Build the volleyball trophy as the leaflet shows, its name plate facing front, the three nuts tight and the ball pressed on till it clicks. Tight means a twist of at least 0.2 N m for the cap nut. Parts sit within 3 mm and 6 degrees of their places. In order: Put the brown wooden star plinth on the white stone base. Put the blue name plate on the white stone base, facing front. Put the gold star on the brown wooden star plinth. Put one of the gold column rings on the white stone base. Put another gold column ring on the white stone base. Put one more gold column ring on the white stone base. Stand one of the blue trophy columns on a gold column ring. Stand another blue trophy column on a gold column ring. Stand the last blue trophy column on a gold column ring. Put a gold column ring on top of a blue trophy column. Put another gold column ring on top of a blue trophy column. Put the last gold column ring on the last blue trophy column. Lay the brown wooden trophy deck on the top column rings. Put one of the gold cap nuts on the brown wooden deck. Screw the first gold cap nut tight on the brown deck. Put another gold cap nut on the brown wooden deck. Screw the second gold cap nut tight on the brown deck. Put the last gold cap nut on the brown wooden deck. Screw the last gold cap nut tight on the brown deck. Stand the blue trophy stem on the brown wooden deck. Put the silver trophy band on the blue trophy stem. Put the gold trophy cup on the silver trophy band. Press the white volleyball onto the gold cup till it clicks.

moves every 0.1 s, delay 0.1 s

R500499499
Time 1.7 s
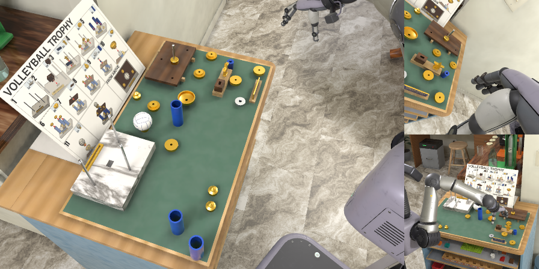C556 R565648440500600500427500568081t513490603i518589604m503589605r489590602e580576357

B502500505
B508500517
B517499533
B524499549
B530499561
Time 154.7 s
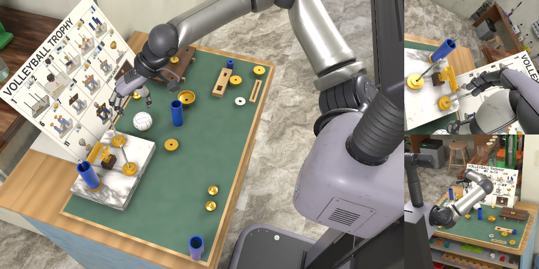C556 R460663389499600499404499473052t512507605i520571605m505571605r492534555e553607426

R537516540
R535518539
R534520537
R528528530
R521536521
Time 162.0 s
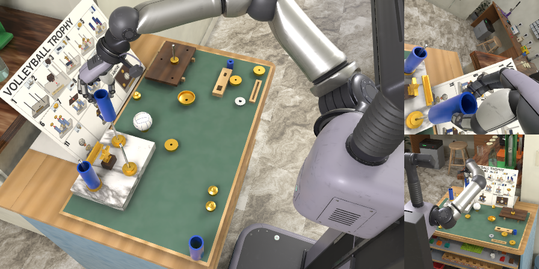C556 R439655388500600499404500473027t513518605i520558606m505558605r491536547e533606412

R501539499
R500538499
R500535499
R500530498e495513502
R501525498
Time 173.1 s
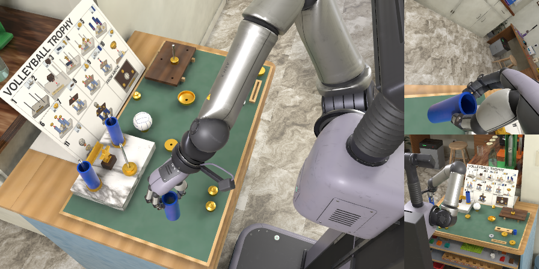C556 R479663329500600500408500462027t513517604i520557605m506557605r492536547e541581390

R472471533
R473471533501503500500
R473471533501503500500
R472472533501503500500e499514521
R470477534500503500500
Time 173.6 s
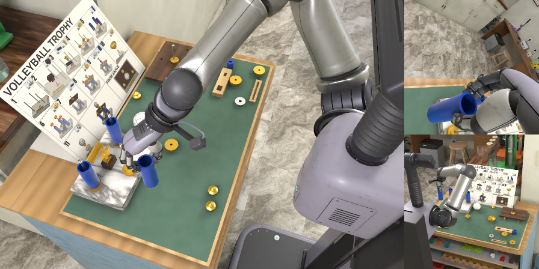C556 R467651344500600500406500466027t513517604i520557605m505557605r492536547e542586401

R469484535500504500500
R469493534500504500500
R471500531500504501500
R476504526t501514497m500494498
R481504522501502501500t501513498
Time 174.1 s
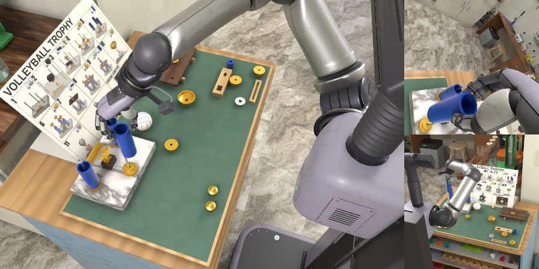C556 R455646358500600499404500471027t513518604i520557605m505557605r492536547e539591405

R487502515501502500500t500511498i499494499m500495499
R492501510
R496500504
Rt501511498
hold
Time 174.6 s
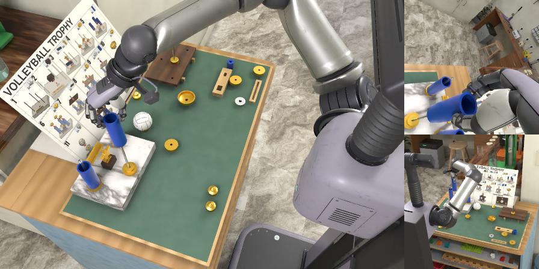C556 R449647365500600500404500473027t512518604i520557606m505557606r492536547e537594406

hold
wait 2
R501503499
R501507498
R501513498e498505503
R500518498
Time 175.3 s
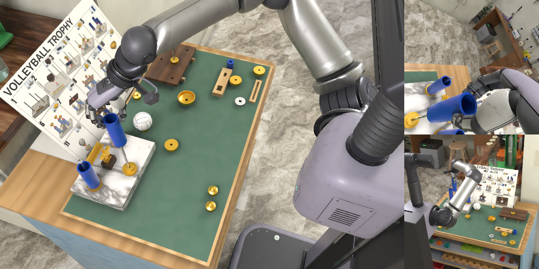C556 R449648365500600500404500473027t512518604i520557606m505557606r492536547e537594406

R499526498
R499531498
R499536498
R499537500
R500538500e491510500
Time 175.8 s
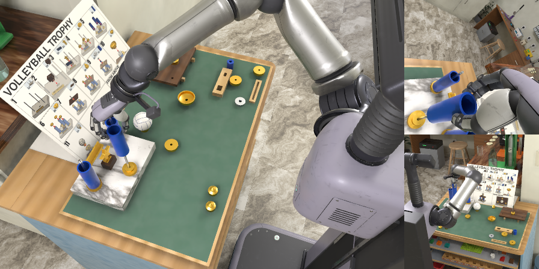C556 R448662365500600500404500473027t512518604i520557606m505557606r492536547e533598406

R500536500
R500531499
R501525499
R501517498
R501511499
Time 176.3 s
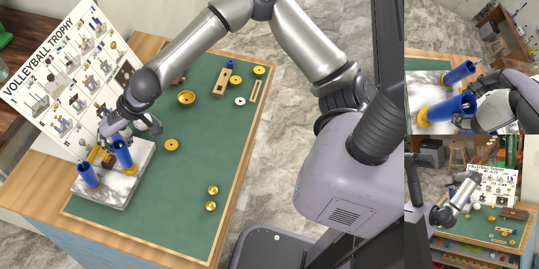C556 R448675365500600500404500473027t512518604i520557606m505557606r492536547e530601405

R501506499
hold
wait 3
R501499500
hold
R501501500
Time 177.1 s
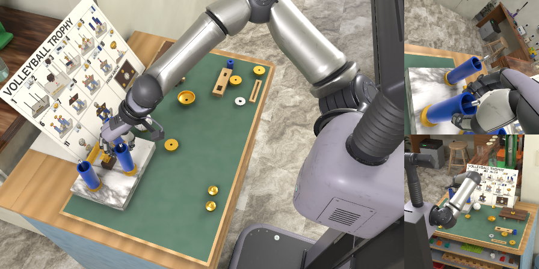C556 R449678365500600500404500473027t512518604i520557606m505557606r492536547e529601405

R501502499
R501503499
R501502499
R501502499
R501502499
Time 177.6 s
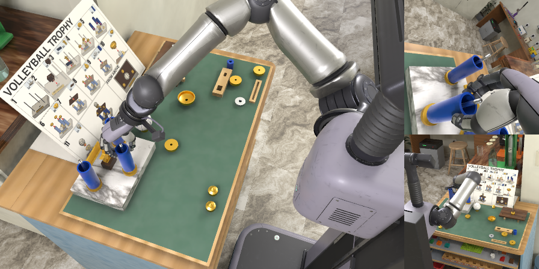C556 R449679365500600500404500473027t512518604i520557606m505557606r492536547e529602405

R500502499
R500502499
R500502499
R501502499
R501502499
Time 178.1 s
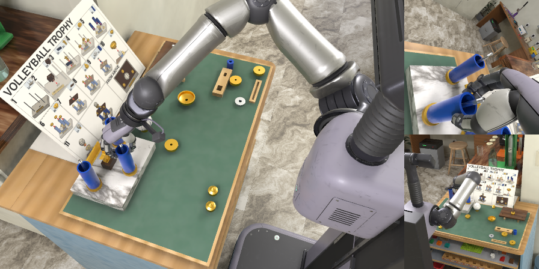C556 R449681365500600500404500473027t512518604i520557606m505557606r492536547e528602404

R501502499
R501502499
hold
hold
Rt501512498i499493498m501494498
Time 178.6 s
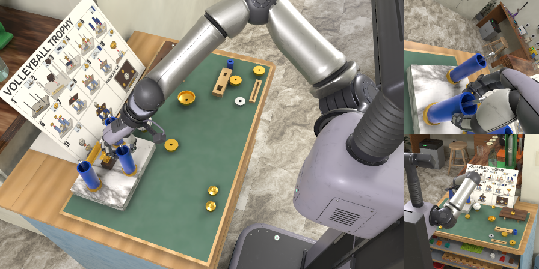C556 R449681365500600500404500473027t513517604i520557606m505557606r492536547e528602404

Rt501514497i499492498m501493497
Rt501515497
Rt501516497
Rt501512498i499494499m500495499
R500501499t500504500i500498500m500498500
